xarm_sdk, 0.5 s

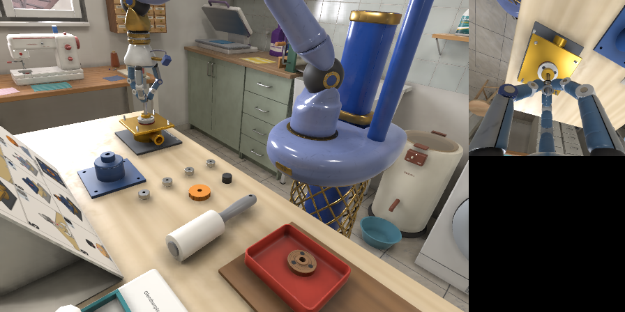R 447 -349 144, 0 1 -100, 99 -12 0, 15, tips 0 -15 146, 14 9 146, -13 7 146. Base. Camera 801 448 410, -60 -64 -48, -75 65 6
arm.set_servo_cartesian([447.2, -348.5, 143.9, -179.9, -0.3, 83.3])
arm.set_gripper_position(88)
arm.move_thumb(0.0, -14.6, 146.1)
arm.move_index(14.2, 8.6, 146.3)
arm.move_middle(-13.0, 7.4, 146.2)
base.move(0.0, 0.0, 0.0)

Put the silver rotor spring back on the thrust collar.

arm.set_servo_cartesian([447.8, -348.8, 130.8, -180.0, -0.2, 83.3])
arm.set_gripper_position(3)
arm.move_thumb(0.0, -6.6, 142.3)
arm.move_index(2.7, 2.9, 140.3)
arm.move_middle(-1.9, 3.3, 140.4)
base.move(0.1, 0.0, 0.0)
